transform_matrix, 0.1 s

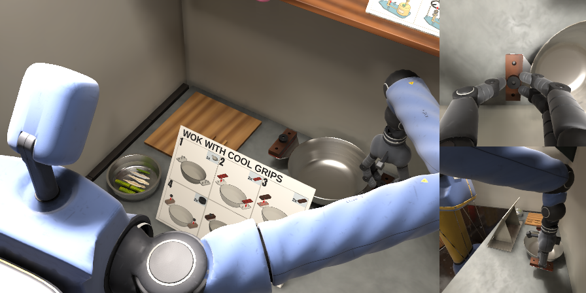R 814 -470 121, 0 0 -100, 20 98 0, 25, tips 0 -25 177, 15 22 178, -15 23 178. Base. Camera -450 -597 1549, 61 31 -73, 44 -90 -1
matrix: -0.979 0.202 0.000 0.814 0.202 0.979 -0.001 -0.470 -0.001 -0.001 -1.000 0.121; gripper: 0.025; thumb: 0.000 -0.025 0.177; index: 0.015 0.022 0.178; middle: -0.015 0.023 0.178
base: 0.000 0.000 0.000

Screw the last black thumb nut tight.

matrix: -0.979 0.202 0.000 0.813 0.202 0.979 -0.001 -0.470 0.000 -0.001 -1.000 0.121; gripper: 0.015; thumb: 0.000 -0.019 0.177; index: 0.015 0.017 0.178; middle: -0.015 0.018 0.178
